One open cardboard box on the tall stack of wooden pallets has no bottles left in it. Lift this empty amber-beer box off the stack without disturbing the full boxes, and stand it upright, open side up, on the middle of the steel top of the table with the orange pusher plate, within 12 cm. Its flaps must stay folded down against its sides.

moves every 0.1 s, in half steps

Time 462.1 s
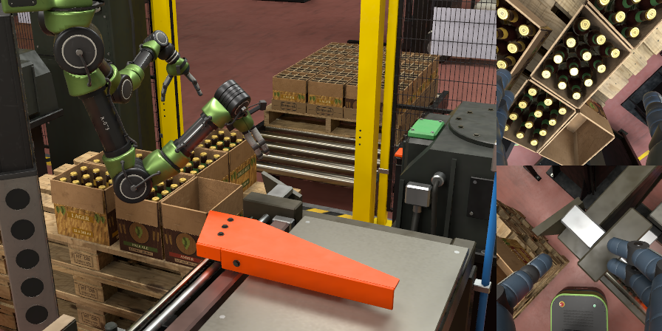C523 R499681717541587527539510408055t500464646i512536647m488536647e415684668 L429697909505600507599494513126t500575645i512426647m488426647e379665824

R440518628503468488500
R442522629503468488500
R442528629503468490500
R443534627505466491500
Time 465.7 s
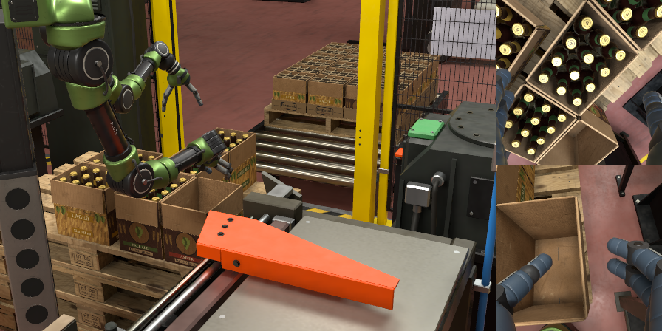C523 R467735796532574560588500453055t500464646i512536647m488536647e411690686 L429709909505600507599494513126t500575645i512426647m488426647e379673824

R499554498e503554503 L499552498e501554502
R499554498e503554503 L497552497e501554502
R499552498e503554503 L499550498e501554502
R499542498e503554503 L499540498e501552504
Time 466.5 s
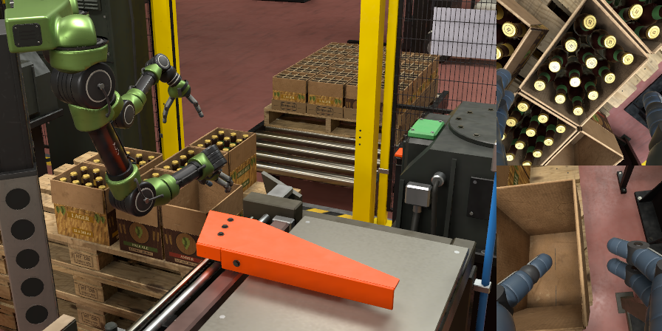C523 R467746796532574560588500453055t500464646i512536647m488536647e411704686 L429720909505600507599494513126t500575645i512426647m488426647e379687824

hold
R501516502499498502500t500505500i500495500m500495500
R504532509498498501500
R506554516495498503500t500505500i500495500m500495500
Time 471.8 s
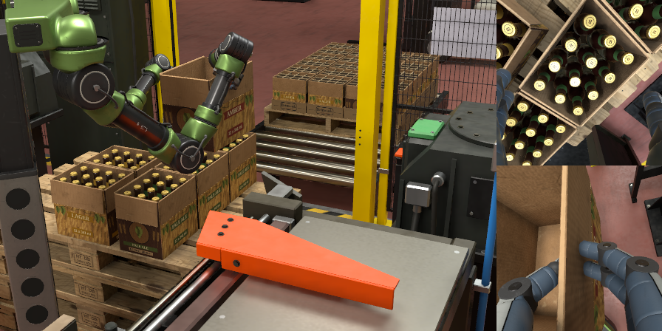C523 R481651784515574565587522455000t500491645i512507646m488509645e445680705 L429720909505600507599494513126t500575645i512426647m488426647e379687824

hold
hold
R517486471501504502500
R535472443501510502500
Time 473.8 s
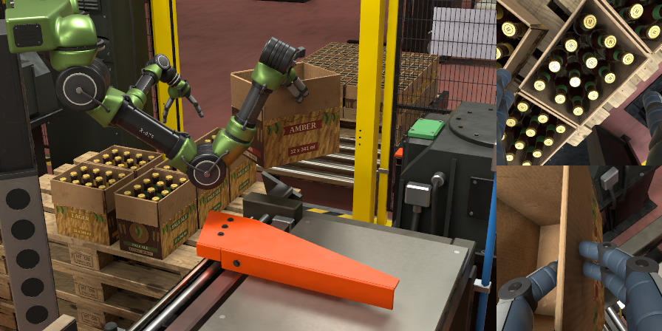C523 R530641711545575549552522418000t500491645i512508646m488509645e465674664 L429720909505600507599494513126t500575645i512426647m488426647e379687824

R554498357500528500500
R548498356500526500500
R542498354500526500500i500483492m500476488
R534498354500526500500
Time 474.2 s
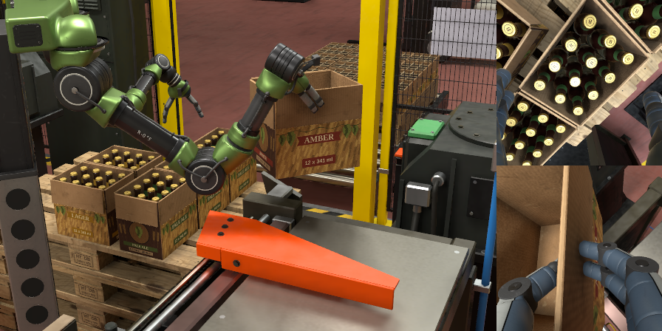C523 R538641689552575542540522411000t500491645i512508646m488509645e466672653 L429720909505600507599494513126t500575645i512426647m488426647e379687824

R526498351500528500500
R518498349500528500500
R510498349500528500500
R504498349500526500500
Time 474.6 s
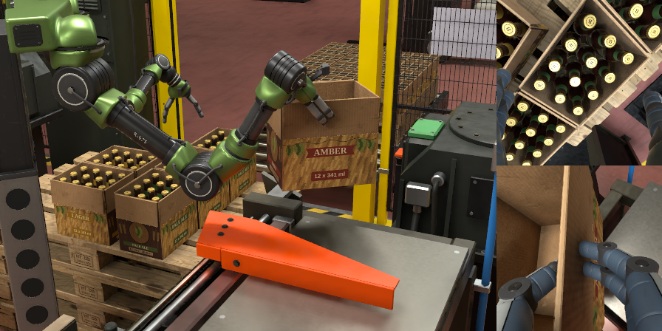C523 R543641662558575532524522405000t500491645i512508646m488509645e465671641 L429720909505600507599494513126t500575645i512426647m488426647e379687824

R496498349500526500500
R489496349501526498500
R481496349501526498500
R474498351502526501500
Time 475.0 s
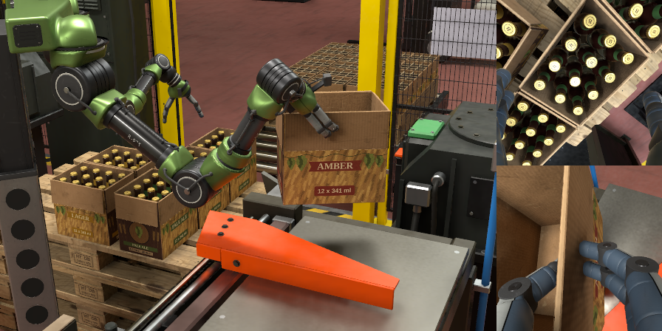C523 R543641641561575524512521403000t500491645i512508646m488509645e461670630 L429720909505600507599494513126t500575645i512426647m488426647e379687824

R467498353502526501500
R461498353502528501500
R454496356500528500500
R449496358500528500500
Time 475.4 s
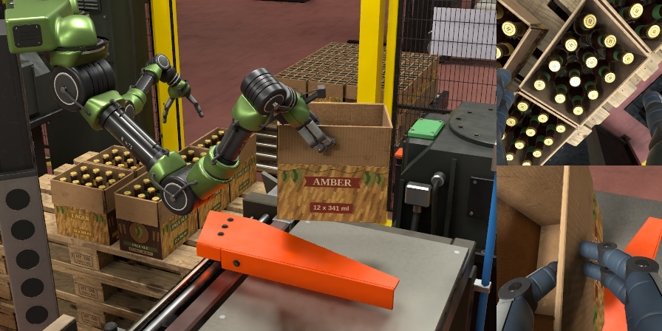C523 R537641614564575514496522402000t500491645i512508646m488509645e456670619 L429720909505600507599494513126t500575645i512426647m488426647e379687824

R444496361500526500500
R440498362500526500500
R438498361501526498500
R435496363501526498500
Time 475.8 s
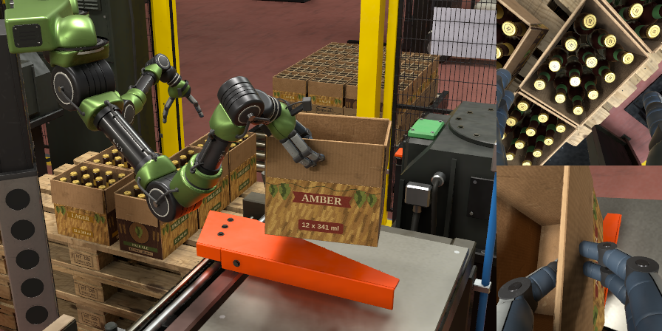C523 R528641592566575505482521404000t500491645i512508646m488509645e448669609 L429720909505600507599494513126t500575645i512426647m488426647e379687824

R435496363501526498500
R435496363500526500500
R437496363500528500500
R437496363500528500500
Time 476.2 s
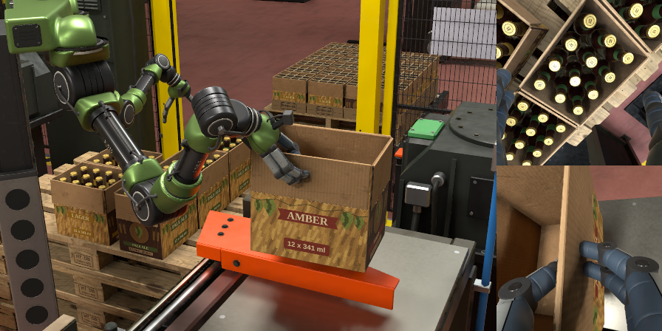C523 R519641569566575495469521407000t500491645i512508646m488509645e441667600 L429720909505600507599494513126t500575645i512426647m488426647e379687824

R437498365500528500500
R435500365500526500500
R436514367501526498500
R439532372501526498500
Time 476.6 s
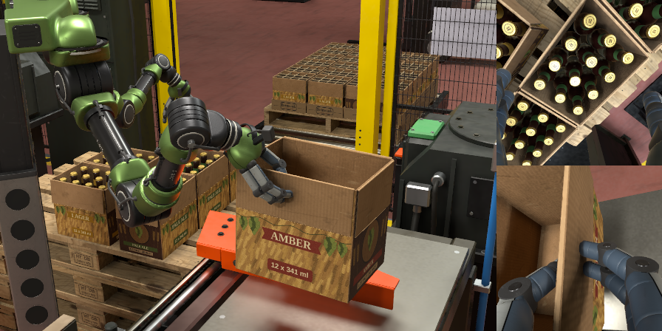C523 R509641548564576486456521413000t500491645i512508646m488509645e433663592 L429720909505600507599494513126t500575645i512426647m488426647e379687824

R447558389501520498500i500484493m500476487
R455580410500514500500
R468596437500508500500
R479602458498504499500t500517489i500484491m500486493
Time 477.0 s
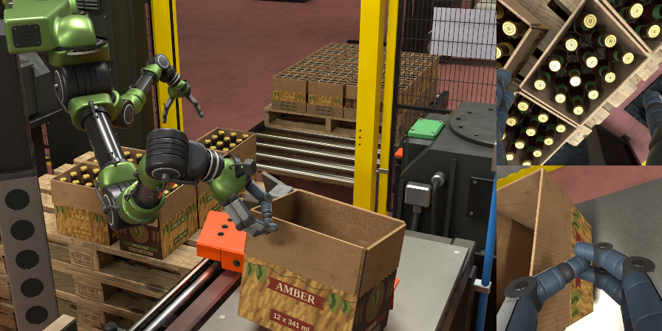C523 R501652531563575480448521417000t500502640i512503644m488502642e427665590 L429720908505600507599494513126t500575645i512426647m488426647e379687824

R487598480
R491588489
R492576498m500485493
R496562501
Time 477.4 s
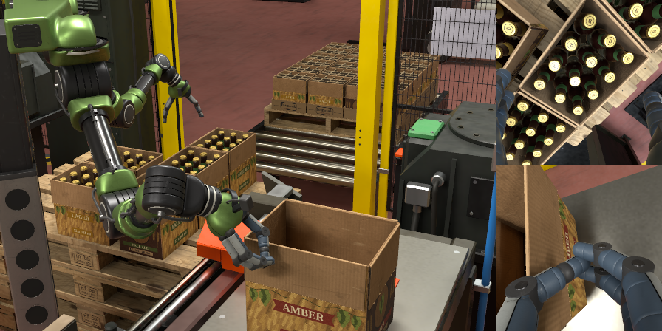C523 R500667528563575479447521418000t500502640i512502644m488502643e424672593 L429720909505600507599494513126t500575645i512426647m488426647e379687824

R496548501
R498536501t500512492i500489494m500490495
R498522501t500507496i500494497m500494498
Rt500501499i500499499m500499500
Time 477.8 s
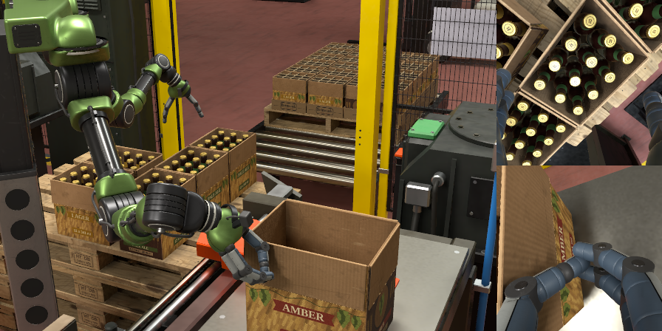C523 R500674529563575479447521418000t500501640i512503644m488502643e423674596 L429720909505600507599494513126t500575645i512426647m488426647e379687824

Rt500495502i500503502m500504502
Rt500493503i500505502m500506502
R498496501t500493502
R496482499498498501500t500490503i500508502m500509503
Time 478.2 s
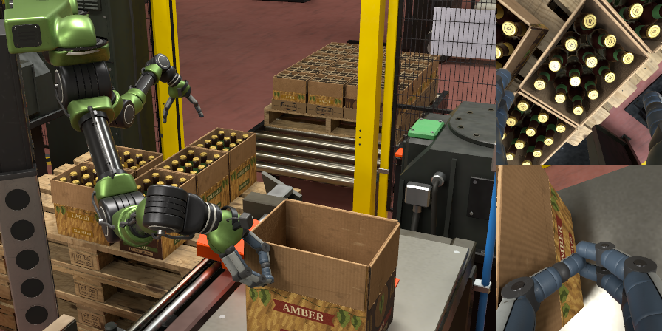C523 R500675529563575479447521418000t500496643i512507646m488507645e423675596 L429720909505600507599494513126t500575645i512426647m488426647e379687824

R496464499495498503500t500482503i500515502m500516502
R497438497490496505500t500477502i500520501m500520501
R497418497488496507500t500481501i500517500m500517500
R507402506485494510500
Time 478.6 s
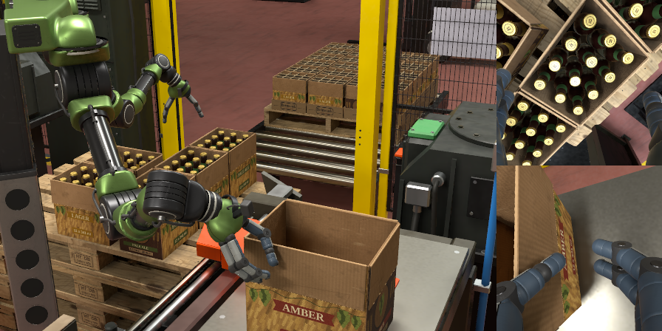C523 R500667528561576477448516416033t500474645i512524647m488524647e424671593 L429720909505600507599494513126t500575645i512426647m488426647e379687824

R522398517484492512500m500504500
R541418532484492512500t500499500
R554446543485494510500
R556474545487494509500t500501500i500499500m500499500
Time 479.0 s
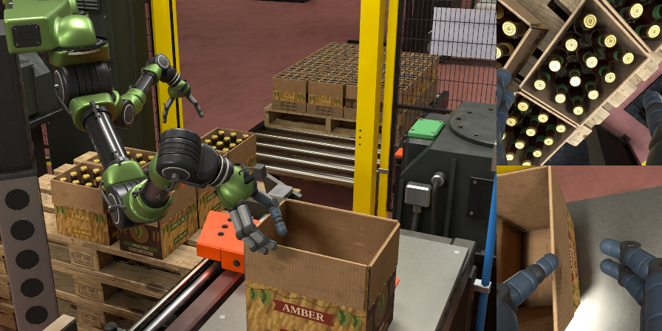C523 R504655531558577473451507413041t500470645i512529647m488529647e431664591 L429720909505600507599494513126t500575645i512426647m488426647e379687824

R549488541490496505500
R532494528
R515496515498498501500
R503498505
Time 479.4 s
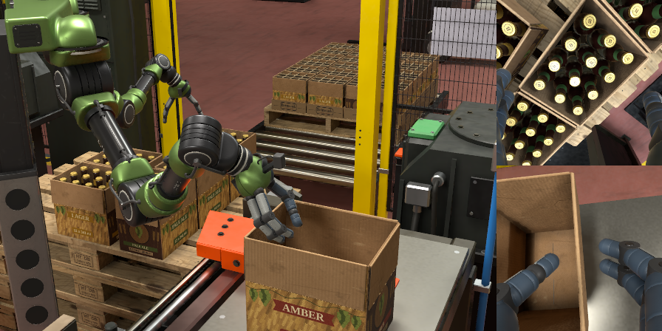C523 R511653537556578470452500412040t500471645i512528647m488528647e436664594 L429720909505600507599494513126t500575645i512426647m488426647e379687824

hold
hold
hold
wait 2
R495498503
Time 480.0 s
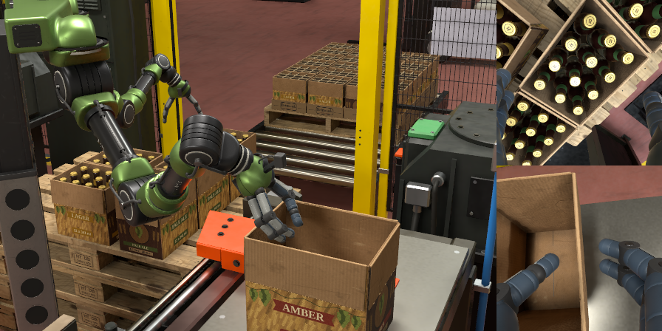C523 R512653537556578470453500412039t500471645i512528647m488528647e436664594 L429720909505600507599494513126t500575645i512426647m488426647e379687824

hold
hold
hold
hold
R505530497t500505500i500494500m500494500
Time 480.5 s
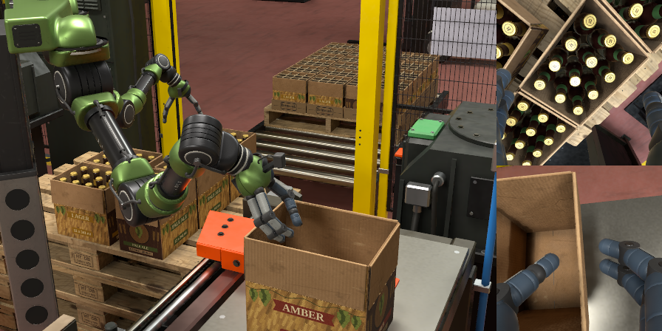C523 R512653537556578470453500412039t500471645i512528647m488528647e436664594 L429720909505600507599494513126t500575645i512426647m488426647e379687824

R514562494
R522592490500502500500m500494500
R524600488t500505500i500494499m500494499
R522590490t500504500i500494500m500494500
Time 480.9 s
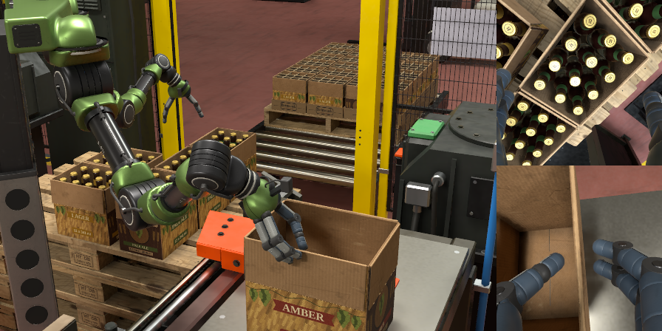C523 R515666536555578470452500412026t500477645i512521647m488520647e435668597 L429720909505600507599494513126t500575645i512426647m488426647e379687824

R517572492t500504500m500494500
R509544496t500504500i500495500m500495500
Rt500504500i500495500m500494500
Rt500504500i500495500m500494500
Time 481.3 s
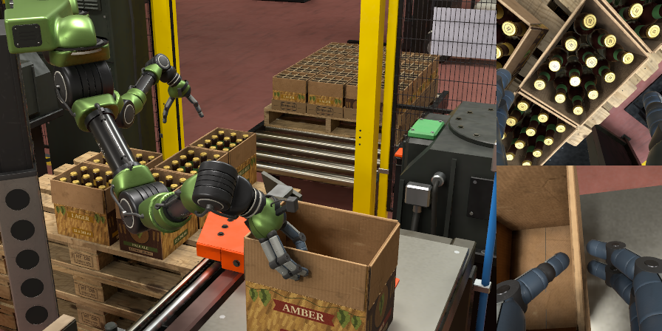C523 R517674535555578470452500412015t500482645i512515647m488514647e435671599 L429720909505600507599494513126t500575645i512426647m488426647e379687824

Rt500504500i500495500m500495500
Rt500504500i500495500m500494500
Rt500504500i500495500m500499500
Rt500504500i500495500
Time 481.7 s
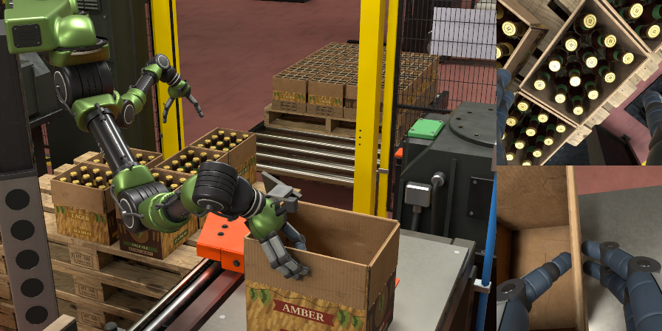C523 R517674535555578470452500412006t500486645i512510647m488510647e435671599 L429720909505600507599494513126t500575645i512426647m488426647e379687824

Rt500504500i500494500
Rt500504500i500500499
Rt500501500i500498499m500498499
Rt500511495i500489495m500490496
Rt500520488i500480490m500482491
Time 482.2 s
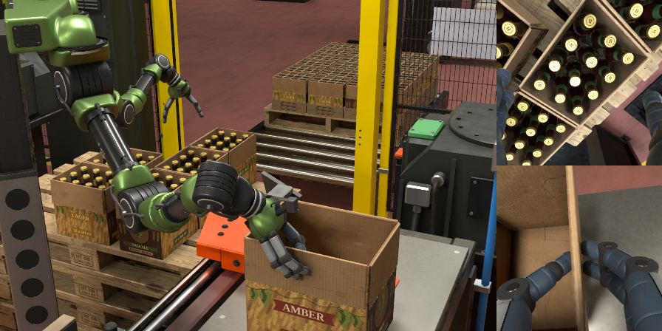C523 R517674535555578470452500412002t500490645i512508647m488509646e435671599 L429720909505600507599494513126t500575645i512426647m488426647e379687824

Rt500527483i500475487m500477488
hold
R496492499502500499500
R494482498507498496500
R489470495517498492500
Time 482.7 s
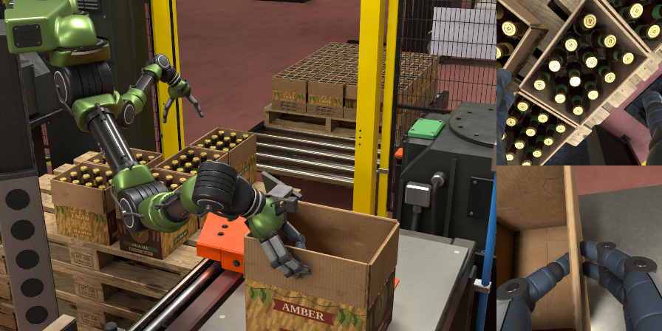C523 R517673535556578472452502412000t500491644i512507646m488508646e435670599 L429720909505600507599494513126t500575645i512426647m488426647e379687824

R486460492524496488500
R473456486527496487500
R459458476522496488500
R448474471515498492500i500480489
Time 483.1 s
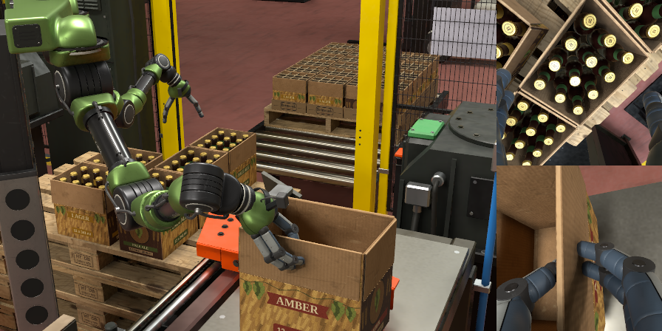C523 R513667532561577482455516412000t500489645i512505646m488508646e432666594 L429720908505600507599494513126t500575645i512426647m488426647e379687824

R445498467
R453522476505500497500
R467536484
R481538493
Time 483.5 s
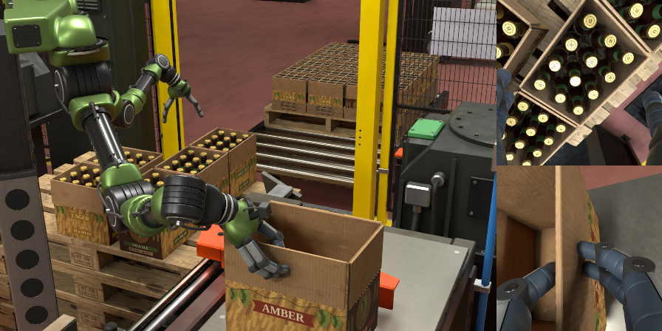C523 R507671528562577484455519413000t500489645i512505646m488508646e428666591 L429720908505600507599494513126t500575645i512426647m488426647e379687824

R490534497
R494524498
hold
hold
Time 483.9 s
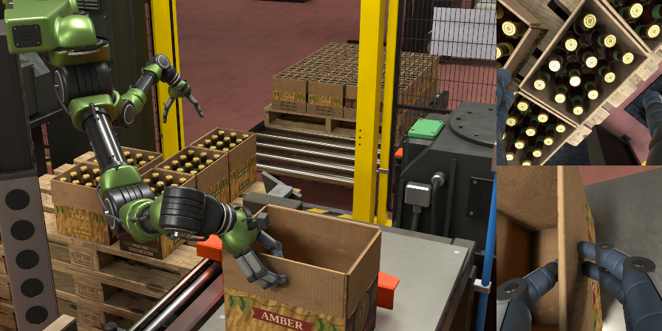C523 R506674528563576484455519413000t500489645i512505646m488508645e427668592 L429720909505600507599494513126t500575645i512426647m488426647e379687824

hold
R498500501500500500500t500521489i500485493m500484493
R498498501t500507497i500495498m500494498
R498496501t500499500i500501500m500501500
Rt500498500i500502500m500502500
R499494502t500497500i500503500m500503500
R498490501t500497500i500504500m500504500
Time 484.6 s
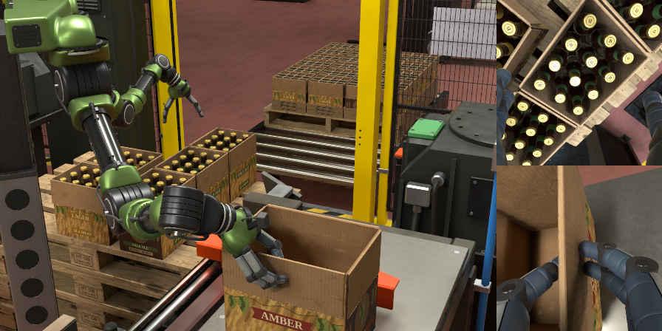C523 R506674528562577484455519413006t500486645i512508646m488510646e427668592 L429720908505600507599494513126t500575645i512426647m488426647e379687824

R493476504499500498500t500487500i500517500m500514500
R485458508497500495500t500480500i500523500m500521500
R470430516496500493500t500474501i500527501m500527501
R458404523496500493500t500482500i500521500
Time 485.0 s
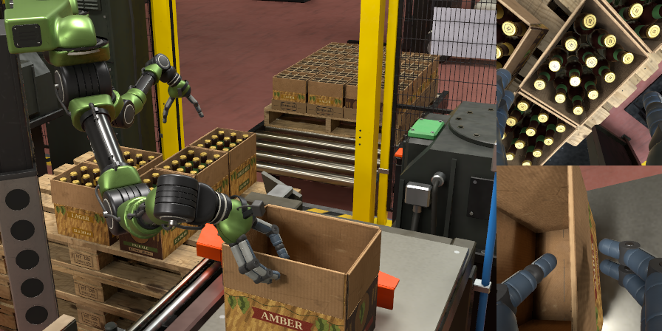C523 R504667529564575483455519413050t500464646i512531647m488532647e426668592 L429720909505600507599494513126t500575645i512426647m488426647e379687824

R443388533495500490500
R433386539495500490500
R435398539495500490500i500503500
R443416533496498493500
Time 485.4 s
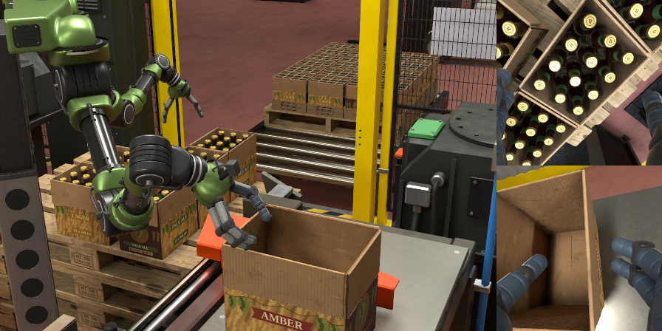C523 R496652534568571481456518412064t500458645i512540646m488540647e423669591 L429720909505600507599494513126t500575645i512426647m488426647e379687824

R460446522m500501500
R478472512
hold
hold
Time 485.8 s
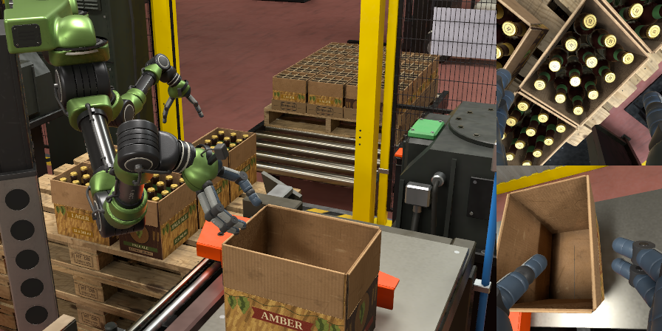C523 R491645537569570481457518412065t500458645i512541647m488540647e421669590 L429720909505600507599494513126t500575645i512426647m488426647e379687824

hold
hold
hold
hold
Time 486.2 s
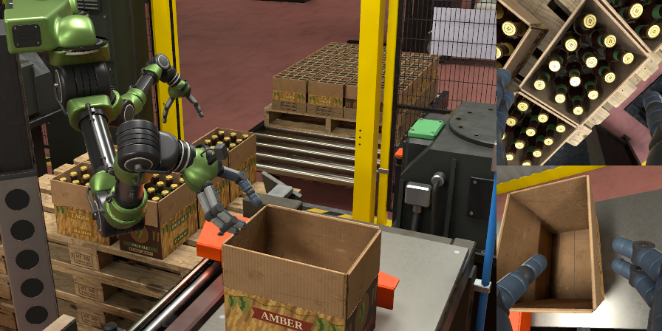C523 R491645537569570481457518412065t500458645i512541647m488540647e421668590 L429720909505600507599494513126t500575645i512426647m488426647e379687824

hold
hold
hold
